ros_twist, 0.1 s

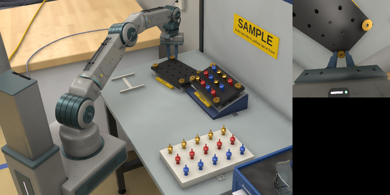R 763 60 862, 0 1 -100, -44 90 1, 25. Base. Camera -667 -939 1782, 64 53 -55, 60 -80 -7

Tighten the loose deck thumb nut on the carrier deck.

twist: {linear: {x: 0.000, y: 0.000, z: 0.000}, angular: {x: -0.02, y: 0.00, z: -0.08}}
gripper: {position: 0.000}
cmd_vel: {linear: {x: 0.000, y: 0.000}, angular: {z: 0.00}}
